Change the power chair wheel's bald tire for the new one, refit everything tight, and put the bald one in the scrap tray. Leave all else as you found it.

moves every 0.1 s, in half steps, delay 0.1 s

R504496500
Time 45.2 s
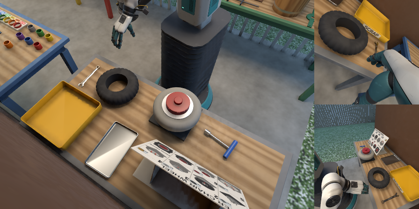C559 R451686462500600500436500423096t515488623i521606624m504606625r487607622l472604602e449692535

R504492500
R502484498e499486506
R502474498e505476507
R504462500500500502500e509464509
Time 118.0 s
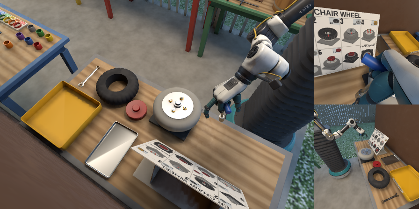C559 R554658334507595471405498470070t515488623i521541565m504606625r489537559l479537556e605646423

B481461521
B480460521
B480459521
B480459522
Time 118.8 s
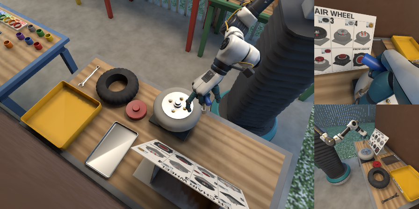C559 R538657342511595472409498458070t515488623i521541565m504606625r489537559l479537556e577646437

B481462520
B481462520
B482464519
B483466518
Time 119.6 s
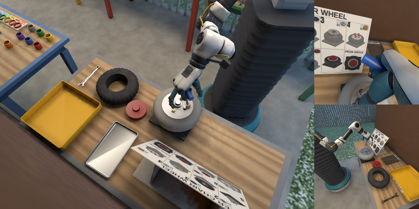C559 R522658347514595474415498448070t515488623i521541565m504606625r489537559l479537556e552646445

B489478512
B490481510
B491484508
B493486507
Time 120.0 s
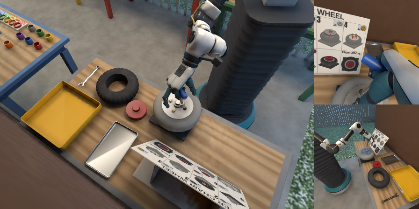C559 R518658348515595474416498445070t515488623i521541565m504606625r489537559l479537556e544646447

B495489506
B497493504
B498497502
hold
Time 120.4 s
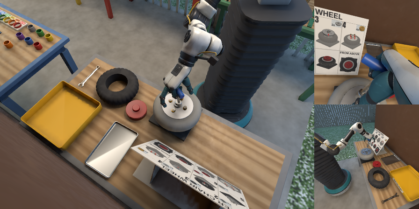C559 R515658349516595474417498444070t515488623i521541565m504606625r489537559l479537556e541646448

hold
hold
hold
hold
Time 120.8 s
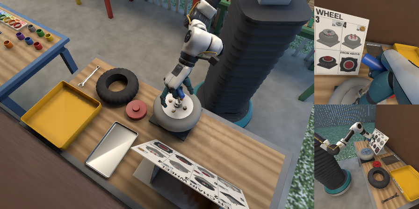C559 R516657349515595474417498444070t515488623i521541565m504606625r489537559l479537556e541646448

R541500490497482506500
R583502479495464509500
R602504469493456511500
R598502465493456511500
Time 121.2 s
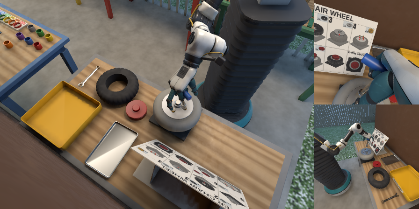C559 R527659346516595475428493431070t515488623i521541565m504606625r489537559l479537556e550651446

R595502464493458511500
R594502468493458511500
R594502470493458511500
R594504470493456509500
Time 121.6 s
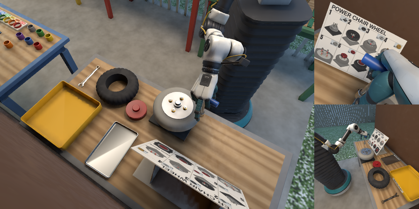C559 R547660338515596475455484412070t515488623i521541565m504606625r489537559l479537556e565655441

R589514474493458509500
R581530479493464509500
R558558486495476506500
R531582493498486504500
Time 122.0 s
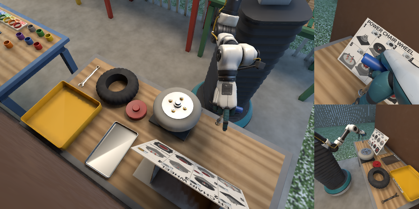C559 R566668332516596475484478404070t515488623i521541565m504606625r489537559l479537556e576657440

R512596499
R506600501
R504596502
R504586504
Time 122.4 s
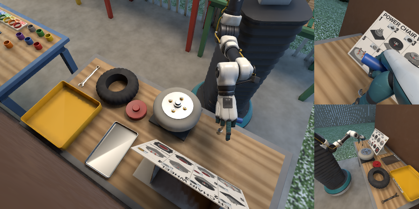C559 R568687331516596475487477404070t515488623i521541565m504606625r489537559l479537556e579659444

R504552504
R502514502
hold
hold
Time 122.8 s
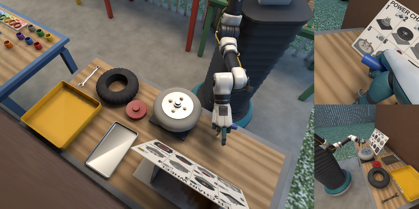C559 R568697332516596475486477404070t515488623i521541565m504606625r489537559l479537556e580660445

hold
R502502500502500498500
R502508498
R502508498
R502506500
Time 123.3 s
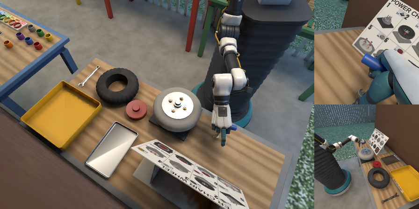C559 R568699331517596476486478403070t515488623i521541565m504606625r489537559l479537556e580659444

R502504502500500500500
R502502502
R502502502
hold
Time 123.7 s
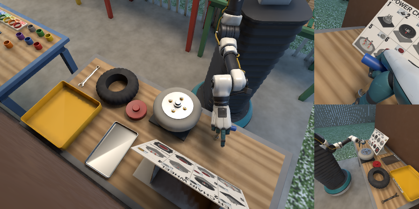C559 R568700331517596476486478403070t515488623i521541564m504606625r489537559l479537556e580659444

hold
Rt500516501i499496525m500488500r500504536l503497522
Ri500514552r498545562l498515547
Ri500534558m500488500r498554558l493528550
hold
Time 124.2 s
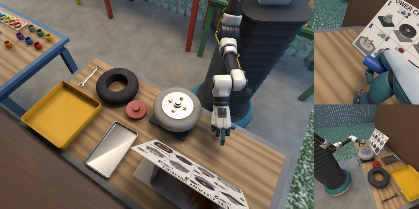C559 R568700331517596476486478403057t515504624i521559620m504594625r488579621l475553605e580659444

Rt500501500m500495500
Ri500523502l498531501
Rl500529500
Rl499523499
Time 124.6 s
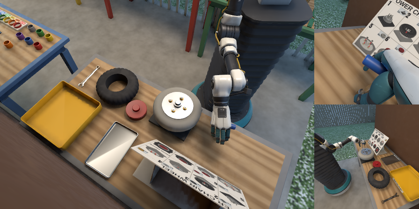C559 R568700331517596476486478403069t515504624i521587626m504590625r487590622l471588610e580659444

Rl502506499
Rl501502499
hold
R502496500
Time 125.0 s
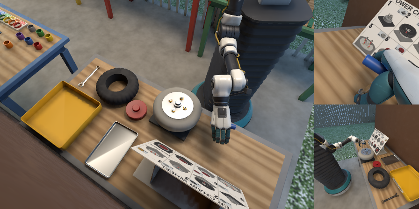C559 R568700331517596476486478403070t515504624i521589626m504590625r487590622l473589609e580659444

R502490500
R502482502506500497500
R499474506515498490500
R499474508520496484500
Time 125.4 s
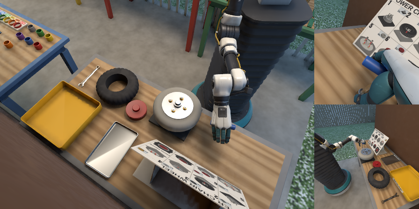C559 R568697332522596483486486402070t515504624i521589626m504590625r487590622l473588609e578658442

R499480510522496482500
R499486510520498486500
R499492506
hold
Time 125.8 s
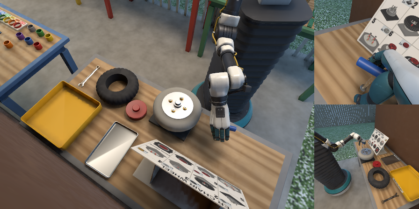C559 R568695334530595494487498401070t515504624i521589626m504590625r487590622l473588609e574656438

hold
hold
hold
hold
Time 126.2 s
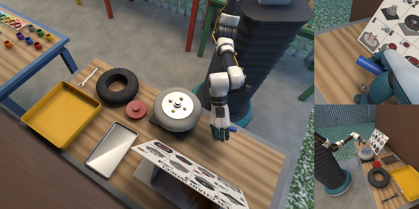C559 R568695334529595494487498401070t515504624i521589626m504590625r487590622l473588609e574656438

hold
R502504502t500506500i500495500m500494500r500494500l500497500
R500512502500502500500i500490500m500490500r500490500l500497500
R500514502500504500500m500495500r500495500l499499500
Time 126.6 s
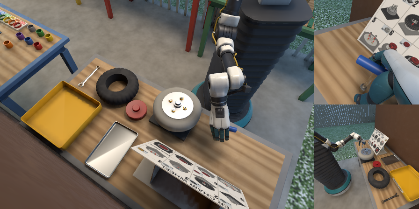C559 R567697334530595494486498401058t515509624i521582626m504583625r487583622l474583611e574656439

R498512500500504500500t500505500i500496500m500495500r500495500l499502499
R500506500t500505500i500498500l499503498
Rt500508500i500496500m500497500l499500498
Rt500502500i500499500l499504498
